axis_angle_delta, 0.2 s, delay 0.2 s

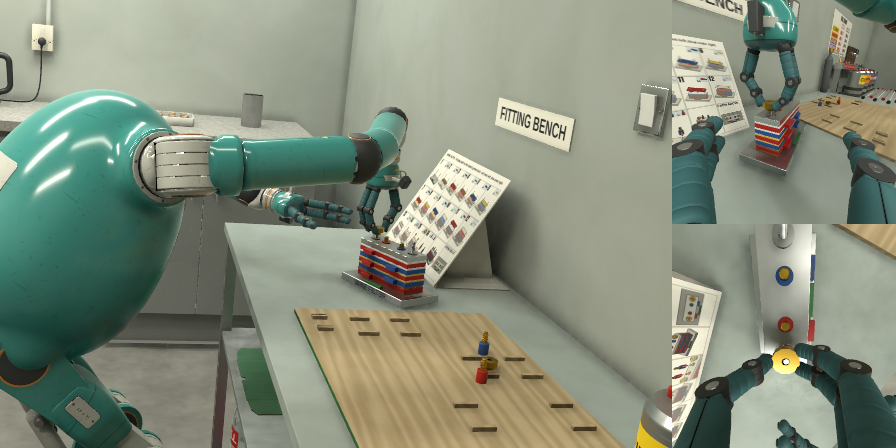R 631 -82 137, 0 0 -100, -99 -10 0, 21, tips 0 -19 146, 12 19 146, -12 18 147. L 555 10 129, 42 -90 -9, -91 -42 0, 126, tips 0 75 145, 12 -74 147, -12 -74 147. Base. Camera -487 -1551 583, 55 80 -24, 84 -54 11

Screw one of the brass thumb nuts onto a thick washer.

right position: 0.1 0.0 -0.3; rotation: -0.16 -0.95 -0.25 0.1; gripper: 0.6; thumb: 0.0 0.8 -0.3; index: 0.0 -0.7 -0.2; middle: 0.0 -0.7 -0.2
left position: 0.0 0.0 0.0
base: 0.0 0.0 0.0
